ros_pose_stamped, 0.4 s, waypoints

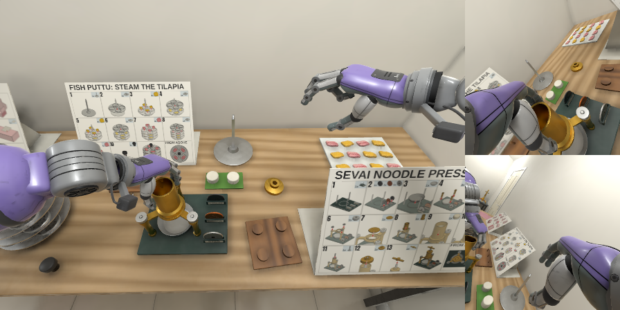R 449 -183 362, 32 38 -87, 56 66 50, 60, tips 15 10 124, 24 85 125, 7 85 125, -10 40 66. L 372 168 182, -1 1 -100, -88 47 1, 66, tips 16 -6 125, 24 -87 126, 6 -87 125, -10 -41 66. Base. Head 0 48. Camera 98 0 621, 67 0 -74, 0 -100 0
right_pose: {position: {x: 0.4490, y: -0.1828, z: 0.3622}, orientation: {x: 0.333, y: 0.907, z: 0.244, w: 0.088}}
right_gripper: {position: 0.0599}
right_thumb: {thumb_x: 0.0151, thumb_y: 0.0097, thumb_z: 0.1244}
right_index: {index_x: 0.0239, index_y: 0.0846, index_z: 0.1255}
right_middle: {middle_x: 0.0065, middle_y: 0.0846, middle_z: 0.1254}
right_ring: {ring_x: -0.0100, ring_y: 0.0400, ring_z: 0.0660}
left_pose: {position: {x: 0.3720, y: 0.1681, z: 0.1816}, orientation: {x: 0.515, y: -0.857, z: -0.006, w: 0.003}}
left_gripper: {position: 0.0656}
left_thumb: {thumb_x: 0.0155, thumb_y: -0.0062, thumb_z: 0.1247}
left_index: {index_x: 0.0238, index_y: -0.0870, index_z: 0.1257}
left_middle: {middle_x: 0.0065, middle_y: -0.0867, middle_z: 0.1253}
left_ring: {ring_x: -0.0099, ring_y: -0.0405, ring_z: 0.0656}
base: {forward: 0.0000, left: 0.0000, turn_left: 0.000}
head: {pan: -0.001, tilt: 0.838}

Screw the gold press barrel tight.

right_pose: {position: {x: 0.4491, y: -0.1830, z: 0.3622}, orientation: {x: 0.333, y: 0.907, z: 0.244, w: 0.088}}
right_gripper: {position: 0.0595}
right_index: {index_x: 0.0239, index_y: 0.0848, index_z: 0.1255}
right_ring: {ring_x: -0.0100, ring_y: 0.0405, ring_z: 0.0648}
left_pose: {position: {x: 0.3734, y: 0.1671, z: 0.1826}, orientation: {x: 0.811, y: -0.584, z: -0.001, w: -0.002}}
left_gripper: {position: 0.0596}
left_thumb: {thumb_x: 0.0145, thumb_y: -0.0102, thumb_z: 0.1247}
left_index: {index_x: 0.0238, index_y: -0.0830, index_z: 0.1257}
left_middle: {middle_x: 0.0065, middle_y: -0.0816, middle_z: 0.1253}
left_ring: {ring_x: -0.0099, ring_y: -0.0405, ring_z: 0.0657}
base: {forward: 0.0000, left: 0.0002, turn_left: 0.001}
head: {pan: -0.001, tilt: 0.837}
